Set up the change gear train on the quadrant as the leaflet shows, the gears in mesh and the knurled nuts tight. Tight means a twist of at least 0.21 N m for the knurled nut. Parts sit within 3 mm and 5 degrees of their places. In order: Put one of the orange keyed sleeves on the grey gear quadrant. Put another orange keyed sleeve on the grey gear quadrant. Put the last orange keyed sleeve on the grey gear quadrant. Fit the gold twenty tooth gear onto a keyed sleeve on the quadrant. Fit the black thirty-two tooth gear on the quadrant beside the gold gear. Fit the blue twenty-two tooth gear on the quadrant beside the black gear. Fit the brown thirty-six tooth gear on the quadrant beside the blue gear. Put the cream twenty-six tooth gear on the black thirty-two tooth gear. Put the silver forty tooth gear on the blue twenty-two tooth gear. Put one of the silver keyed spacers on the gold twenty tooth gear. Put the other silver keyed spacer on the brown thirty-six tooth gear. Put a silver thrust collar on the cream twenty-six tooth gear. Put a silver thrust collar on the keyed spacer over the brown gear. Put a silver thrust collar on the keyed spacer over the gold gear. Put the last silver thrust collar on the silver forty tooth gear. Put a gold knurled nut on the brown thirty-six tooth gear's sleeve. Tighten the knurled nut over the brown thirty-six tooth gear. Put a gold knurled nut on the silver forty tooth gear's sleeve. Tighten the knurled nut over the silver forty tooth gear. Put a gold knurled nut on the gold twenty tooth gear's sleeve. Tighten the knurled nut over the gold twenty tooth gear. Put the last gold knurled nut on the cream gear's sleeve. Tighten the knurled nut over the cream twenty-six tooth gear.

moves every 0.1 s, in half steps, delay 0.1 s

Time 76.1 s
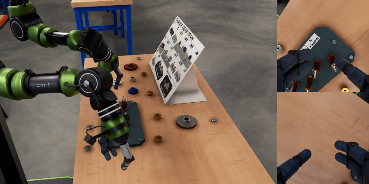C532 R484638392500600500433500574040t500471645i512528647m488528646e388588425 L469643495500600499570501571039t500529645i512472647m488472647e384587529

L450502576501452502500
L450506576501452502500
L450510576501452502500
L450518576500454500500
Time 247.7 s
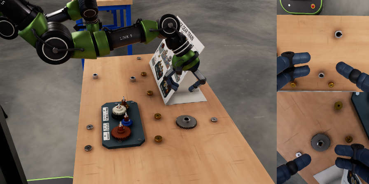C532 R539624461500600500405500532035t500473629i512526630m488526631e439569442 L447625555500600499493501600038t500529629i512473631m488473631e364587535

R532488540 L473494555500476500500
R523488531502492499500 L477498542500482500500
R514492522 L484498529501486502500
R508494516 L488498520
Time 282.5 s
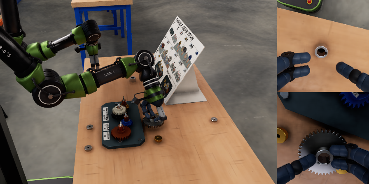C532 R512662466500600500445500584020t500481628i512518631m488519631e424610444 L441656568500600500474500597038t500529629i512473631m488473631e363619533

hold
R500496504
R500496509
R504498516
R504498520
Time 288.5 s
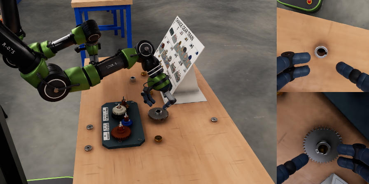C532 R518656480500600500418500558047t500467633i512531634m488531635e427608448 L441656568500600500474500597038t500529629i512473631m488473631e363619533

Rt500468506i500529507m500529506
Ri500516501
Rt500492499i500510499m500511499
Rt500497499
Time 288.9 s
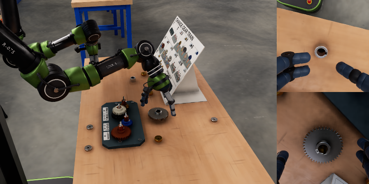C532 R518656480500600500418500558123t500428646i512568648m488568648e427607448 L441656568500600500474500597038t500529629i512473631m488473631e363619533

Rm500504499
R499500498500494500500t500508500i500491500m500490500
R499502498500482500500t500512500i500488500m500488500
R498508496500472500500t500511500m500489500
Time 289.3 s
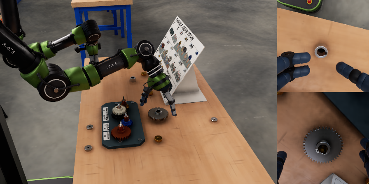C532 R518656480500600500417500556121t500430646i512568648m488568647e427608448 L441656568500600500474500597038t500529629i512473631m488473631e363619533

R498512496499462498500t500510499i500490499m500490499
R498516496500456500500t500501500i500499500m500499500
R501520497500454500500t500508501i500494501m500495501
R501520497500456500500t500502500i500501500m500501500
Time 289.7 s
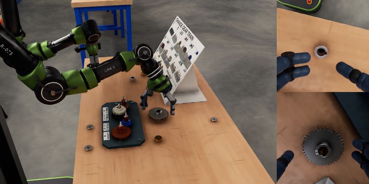C532 R518658479500600500408500538103t500439646i512559647m488559647e425609446 L441656568500600500474500597038t500529629i512473631m488473631e363619533

R499522498502460499500t500508500i500494500m500494500
R497520499502466499500t500500499i500499499m500500499
R498518501502474499500t500501500i500500499
R498516501501482497500t500508500i500494500m500494500
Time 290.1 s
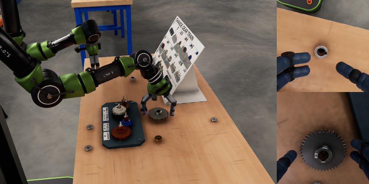C532 R518662479500600500402500518094t500445646i512555647m488556647e423610444 L441656568500600500474500597038t500529629i512473631m488473631e363619533

R500512500t500499500i500499500m500499500
R500508500500496500500
hold
hold
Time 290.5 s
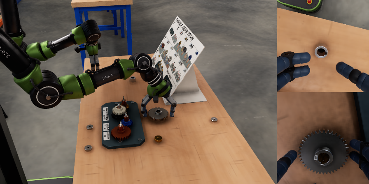C532 R518664480500600500401500512092t500445646i512554647m488554647e423611443 L441656568500600500474500597038t500529629i512473631m488473631e363619533

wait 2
Rt500504500i500496500m500496500
hold
Rt500504500i500495500m500496500
Rt500504500i500495500m500496500
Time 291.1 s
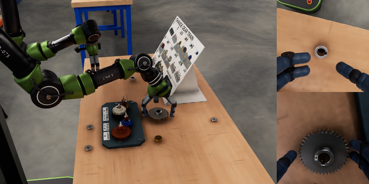C532 R518664480500600500401500512089t500446646i512552647m488553647e423611444 L441656568500600500474500597038t500529629i512473631m488473631e363619533

Rt500504500i500495500m500496500
Rt500504500i500495500m500496500
Rt500504500i500501500m500496500
Rt500504500i500501500m500501500
Rt500505500i500495500m500496500
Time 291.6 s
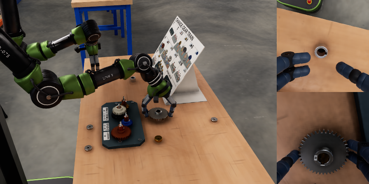C532 R518664480500600500401500512080t500451646i512549647m488549647e423611444 L441656568500600500474500597038t500529629i512473631m488473631e363619533

Rt500517498i500485499m500486499
Rt500529495i500475498m500475498
R497498499t500531494i500474497m500473497
Rt500533493i500473496m500471496
hold
Rt500532493m500471496
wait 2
R499494498
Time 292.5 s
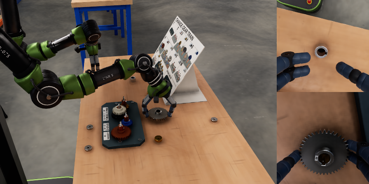C532 R518664480500600500401500512075t500455645i512546646m488548646e423611444 L441656568500600500474500597038t500529629i512473631m488473631e363619533

R499492498
R499486498
R500480500
R498474501
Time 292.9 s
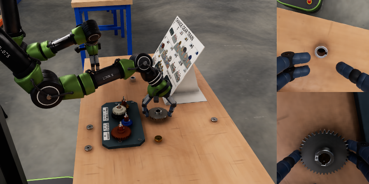C532 R518663480500600500401500512075t500455645i512546646m488548647e423611444 L441656568500600500474500597038t500529629i512473631m488473631e363619533

R498472501
R496468500
R497468499
R497472499
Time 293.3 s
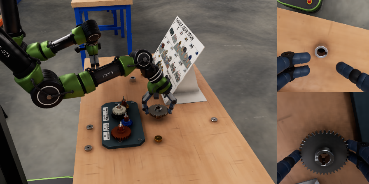C532 R518659480500600500401500512075t500455645i512546646m488548647e423611444 L441656568500600500474500597038t500529629i512473631m488473631e363619533

R498476501
R497482499
R497486499
hold
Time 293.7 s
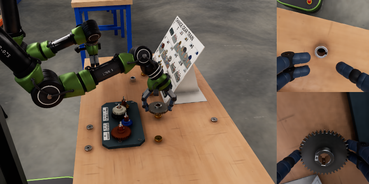C532 R518656480500600500401500512075t500455645i512546646m488548647e423611444 L441656568500600500474500597038t500529629i512473631m488473631e363619533

hold
hold
R496490497
R494484497
R488476495
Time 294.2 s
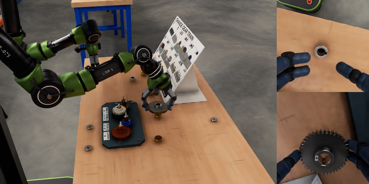C532 R518655480500600500401500512075t500455645i512546646m488548647e423611444 L441656568500600500474500597038t500529629i512473631m488473631e363619533

R486472494500498500500
R486468494
R485466492
R483464493500498500500
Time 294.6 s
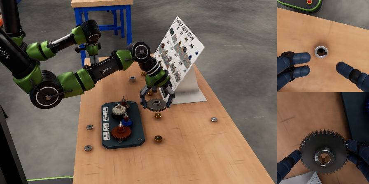C532 R516652479500600500401500511075t500455645i512546646m488548647e422611443 L441656568500600500474500597038t500529629i512473631m488473631e363619533

R479464491
R478466489500498500500
R476468488500498500500
R474472485
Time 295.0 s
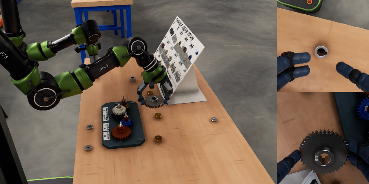C532 R513647478500600500401500510075t500455645i512546646m488548647e421612443 L441656568500600500474500597038t500529629i512473631m488473631e363619533

R471476484500496500500
R471478484
R469480485500496500500
R467484486
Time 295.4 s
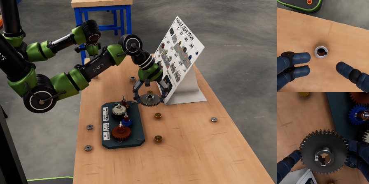C532 R509643476501600500400501509075t500455645i512546646m488548647e418613441 L441656568500600500474500597038t500529629i512473631m488473631e363619533

R465488485501496502500
R465490485
R465494485500496500500
R468494483500496500500
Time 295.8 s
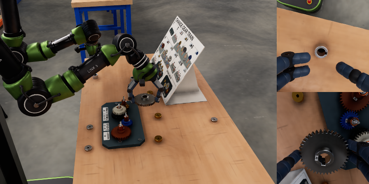C532 R504642473500600500400500507075t500455645i512546646m488548647e414615439 L441656568500600500474500597038t500529629i512473631m488473631e363619533

R468496483500496500500
R468496483500496500500
R467496484500496500500
R467498484500496500500
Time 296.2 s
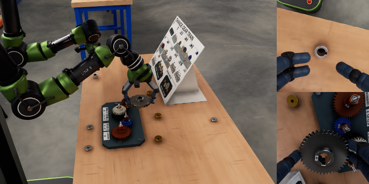C532 R499642471500600500400500505075t500455645i512546646m488548647e409617437 L441656568500600500474500597038t500529629i512473631m488473631e363619533

R467498484500496500500
R466498482
R466496482500496500500
R464496483
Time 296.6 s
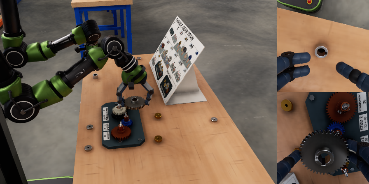C532 R494642468500600500400500503075t500455645i512546646m488548647e405618434 L441656568500600500474500597038t500529629i512473631m488473631e363619533

R464496483500496500500
R467500484501496502500
R469504485
R476510488
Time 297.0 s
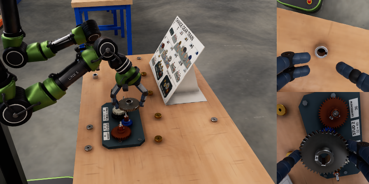C532 R489642466500600500400500501075t500455645i512546646m488548647e400619432 L441656568500600500474500597038t500529629i512473631m488473631e363619533

R483514493500498500500
R491516496
R495514498
R497510499
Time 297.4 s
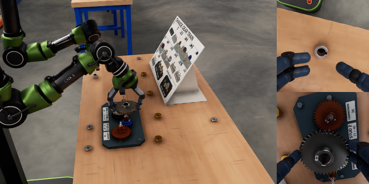C532 R487645465500600500400500500075t500455645i512546646m488548647e396619430 L441656567500600500474500597038t500529629i512473631m488473631e363619533

hold
hold
R497498499
hold
hold
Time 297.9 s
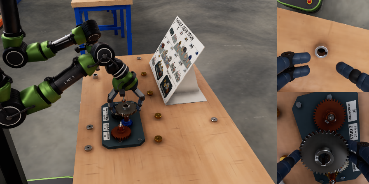C532 R487646465500600500400500500075t500455645i512546646m488548647e396620430 L441656568500600500474500597038t500529629i512473631m488473631e363619533

R497500499
R497504499
R497510499
R497514499
R497518499
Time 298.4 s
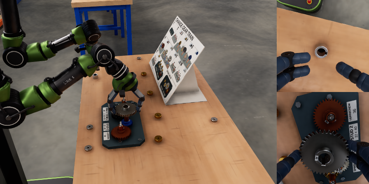C532 R487647465500600500400500500075t500455645i512546646m488548646e395620430 L441656568500600500474500597038t500529629i512473631m488473631e363619533

R497520499
R497516499
R496512497
R497508499
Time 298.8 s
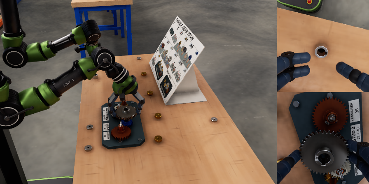C532 R487650465500600500400500500075t500455645i512546646m488548647e394620429 L441656567500600500474500597038t500529629i512473631m488473631e363619533

R497504499
hold
hold
R497498499
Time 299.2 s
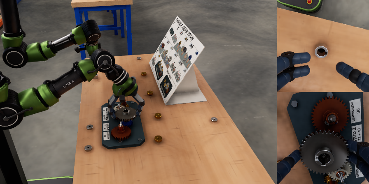C532 R486652465500600500400500500075t500455645i512546646m488548647e394620429 L441656567500600500474500597038t500529629i512473631m488473631e363619533

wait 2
R498498501
R498500501
R498502501
R497504499
R496506497
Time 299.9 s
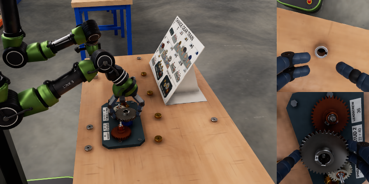C532 R486653465500600500400500500075t500455645i512546646m488548647e393620429 L441656567500600500474500597038t500529629i512473631m488473631e363619533

R496506497
R497506499
R497508499
hold
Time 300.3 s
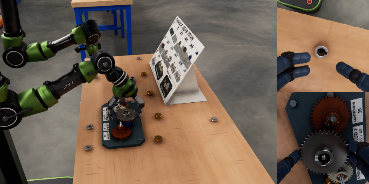C532 R486654464500600500400500500075t500455645i512546646m488548647e393620429 L441656567500600500474500597038t500529629i512473631m488473631e363619533

hold
hold
hold
R497498499500496500500
R498498501500494500500
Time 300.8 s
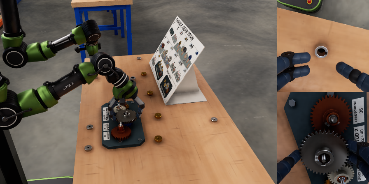C532 R486655464500600500400500500075t500455645i512546646m488548647e393620429 L441656567500600500474500597038t500529629i512473631m488473631e363619533

R499498498500490500500
R499498498500490500500
R499498498
hold
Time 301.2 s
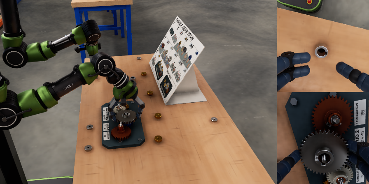C532 R487655464500600500400500495075t500455645i512546646m488548646e393620428 L441656567500600500474500597038t500529629i512473631m488473631e363619533

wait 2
R498498501
R498502501
R498506501
R498508501
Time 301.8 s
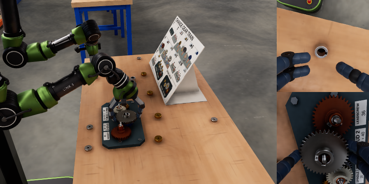C532 R487656465500600500400500494075t500455645i512546646m488548646e393620428 L441656568500600500474500597038t500529629i512473631m488473631e363619533

R497510499
R497510499
R497508499
R497504499
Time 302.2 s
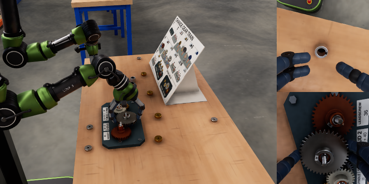C532 R487657465500600500400500494075t500455645i512546646m488548646e392620428 L441656567500600500474500597038t500529629i512473631m488473631e363619533

R497502499502498499500
hold
R497500499
hold
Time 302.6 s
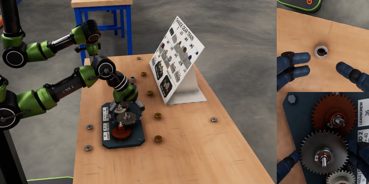C532 R487658465500600501400500493075t500455645i512546646m488548646e392620428 L441656568500600500474500597038t500529629i512473631m488473631e363619533

hold
R497502499t500516498i500486499m500485499
Rt500499500i500500501m500500501
Rt500499500i500501500m500502500
R499500498t500498500i500503500m500503500
Rt500498500i500504500m500504500
Rt500492500i500507500m500506500
Ri500505500m500504500
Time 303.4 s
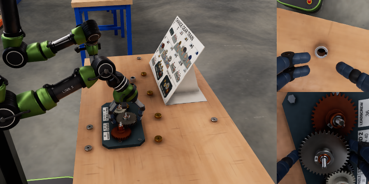C532 R487658464500600501400500493081t500452645i512549647m488551647e392620428 L441656568500600500474500597038t500529629i512473631m488473631e363619533

R498498501t500495501m500501500
hold
hold
hold
hold
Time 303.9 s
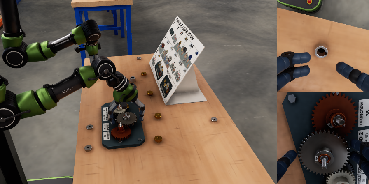C532 R487658465500600501400500493092t500445646i512554647m488554647e392620428 L441656568500600500474500597038t500529629i512473631m488473631e363619533

hold
R499482498 L499500498500498500500
R499462498 L499500498500496500500
R498434496 L499502498500492500500
R497416495 L499502498500490500500
R499404489500504500500 L499504498500488500500
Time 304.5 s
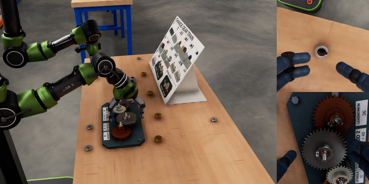C532 R487654464500600501400500493092t500445646i512554647m488554647e393620428 L442656567500600500472500596038t500529629i512473631m488473631e364619533

R499404478500510500500 L499506498500488500500
R497426452498520501500 L499508498500488500500
R495452421498528501500 L499510498500490500500
R492478400498534501500 L498514496500492500500
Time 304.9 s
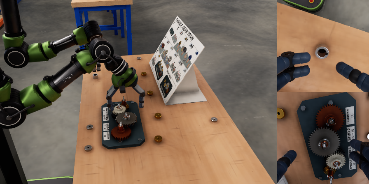C532 R487640461500600501400500497092t500445646i512554647m488554647e396619430 L442658567500600500466500594038t500529629i512473631m488473631e365620533

R494494390500538500500 L498516496500494500500
R493500388500538500500 L499518498
R493502388498540501500 L497518499
R491500389497540499500 L498518501
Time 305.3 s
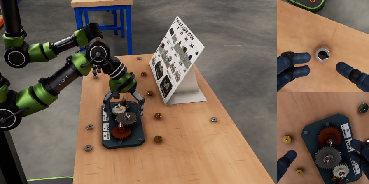C532 R486637445500600501401500517092t500445646i512554647m488554647e394620428 L442660567500600499463500593038t500529629i512473631m488473631e365620533

R491498389497540499500 L496518500
R491496389497538499500 L497518499
R494494386498538501500 L497518499
R495494387498538501500 L496518500
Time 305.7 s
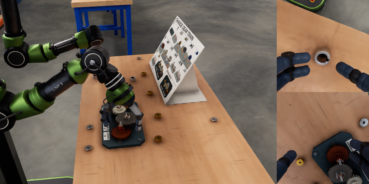C532 R485637428500600501407500537092t500445646i512554647m488554647e392620426 L442663567500600499462500593038t500529629i512473631m488473631e365620533

R495496387500540500500 L496518500
R494498390497540499500 L496516502
R492500391497538499500 L498516501
R491500403497534499500 L498514501
